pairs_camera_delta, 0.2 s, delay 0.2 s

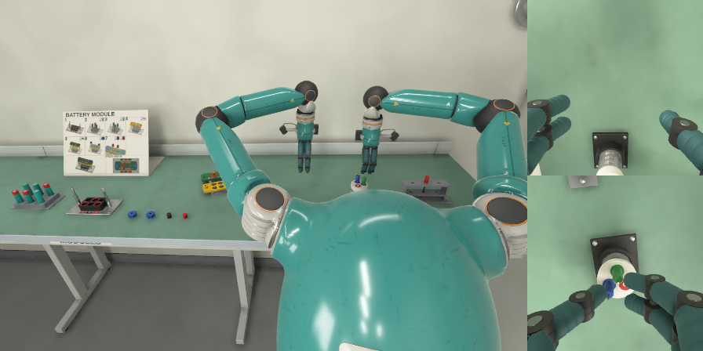R 348 -28 967, 5 87 49, -16 50 -85, 16, tips 0 -17 145, 12 16 146, -12 16 146. L 142 -51 985, 5 86 51, 15 -52 84, 85, tips 0 52 146, 12 -50 146, -12 -50 146. Camera 645, -5 -86 -51

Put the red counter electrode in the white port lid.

R: position x=+14 y=-7 z=-3 rotation rx=+0.4 ry=+0.8 rz=+0.6 grip=+1 thumb thumb_x=+0 thumb_y=+0 thumb_z=+0 index index_x=+0 index_y=+1 index_z=+0 middle middle_x=+0 middle_y=+1 middle_z=+0 | L: position x=+0 y=+0 z=+0 grip=+1 thumb thumb_x=+0 thumb_y=+0 thumb_z=+0 index index_x=+0 index_y=+0 index_z=+0 middle middle_x=+0 middle_y=+0 middle_z=+0
